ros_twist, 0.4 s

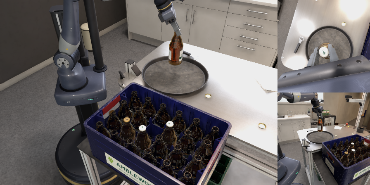R 200 552 1236, 12 48 -87, 97 -23 1, 28. Camera 1130 236 1683, -76 10 -64, 16 99 -3

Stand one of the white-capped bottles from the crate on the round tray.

twist: {linear: {x: -0.120, y: 0.064, z: -0.128}, angular: {x: 0.01, y: -0.02, z: 0.21}}
gripper: {position: 0.000}
